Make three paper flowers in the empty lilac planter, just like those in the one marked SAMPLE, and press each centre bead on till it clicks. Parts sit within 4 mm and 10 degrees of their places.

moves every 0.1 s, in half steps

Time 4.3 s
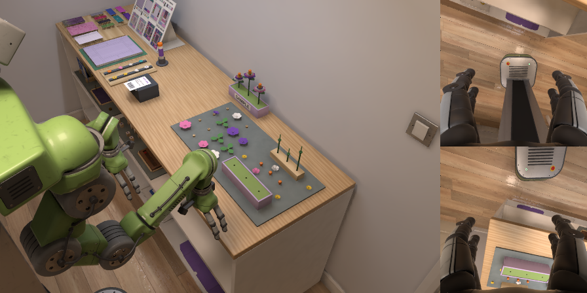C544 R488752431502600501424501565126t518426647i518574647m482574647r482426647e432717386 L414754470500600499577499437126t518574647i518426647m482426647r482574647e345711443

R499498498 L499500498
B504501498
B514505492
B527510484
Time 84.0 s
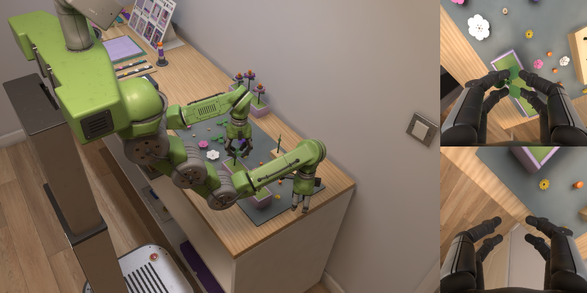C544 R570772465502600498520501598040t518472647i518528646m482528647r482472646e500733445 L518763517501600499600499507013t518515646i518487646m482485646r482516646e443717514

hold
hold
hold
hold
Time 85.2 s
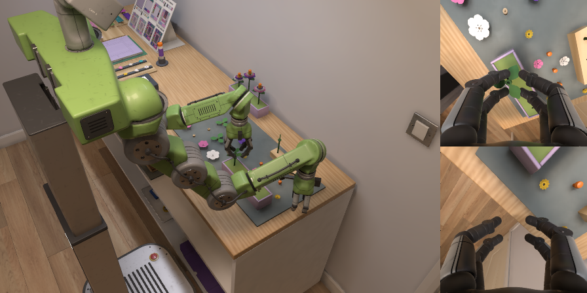C544 R570772465502600498520501598040t518472647i518528646m482528647r482472646e500733445 L518763517501600499600499507013t518515646i518487646m482485646r482516646e443717514

hold
hold
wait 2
L497498500500500500500
Lt500502500i500497500m500498500r500501500
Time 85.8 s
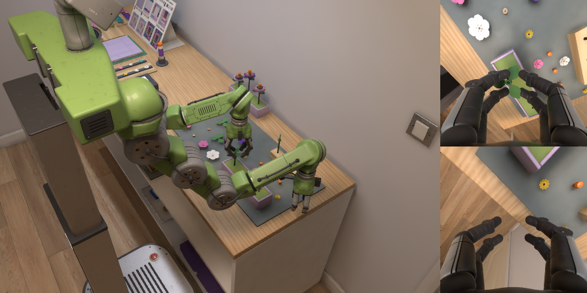C544 R570772465502600498520501598040t518472647i518528646m482528647r482472646e500733445 L518763517501600499600499507013t518515646i518487646m482485646r482516646e443717514

Lt500506500i500493500m500494500r500505500
Lt500507500i500491500m500493500r500506500
hold
hold
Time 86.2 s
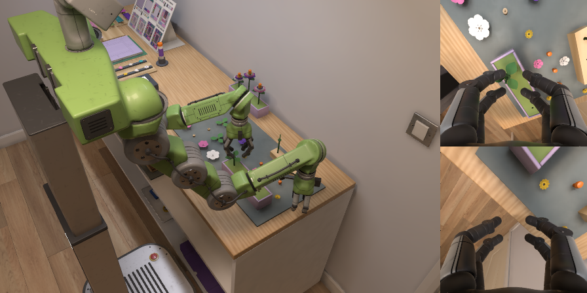C544 R570772465502600498520501598040t518472647i518528646m482528647r482472646e500733445 L518763517501600499600499507028t518522646i518478646m482478646r482521646e443717514

hold
hold
hold
hold
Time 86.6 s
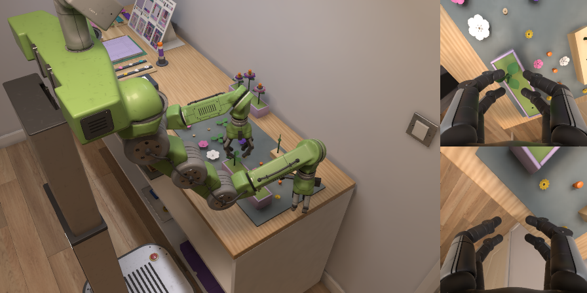C544 R570772465502600498520501598040t518472647i518528646m482528647r482472646e500733445 L518763517501600499600499507029t518523646i518477646m482478646r482522646e443717514

hold
hold
L494486501t500501500i500499500m500499500r500502500
L489472505t500502500i500498500m500498500r500503500
L478466516500492500500
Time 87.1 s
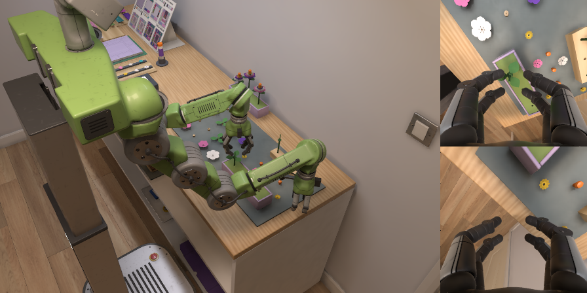C544 R570772465502600498520501598040t518472647i518528646m482528647r482472646e500733445 L517759518501600499600499507032t518524646i518476646m482477646r482524646e442716514

L464472529500486500500t500502500i500498500m500497500r500502500
L448484544500482500500
L438496554499480502500t500502500i500498500m500498500r500502500
L435504559499478502500e448504517
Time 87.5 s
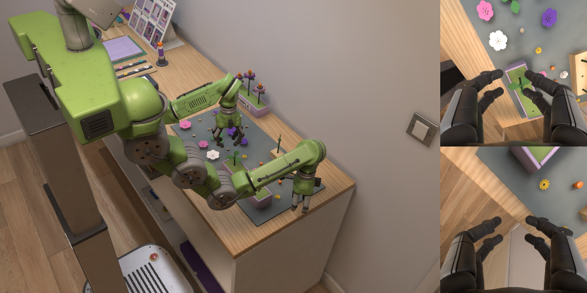C544 R570772465502600498520501598040t518472647i518528646m482528647r482472646e500733445 L507757527501600499598499520036t518526646i518474646m482474646r482526646e435716517

L436512557502476501500t500502500i500498500m500498500r500502500
L441530551502478501500
L452552542500478503500t500502500i500498500m500498500r500502500
L466568532499478502500
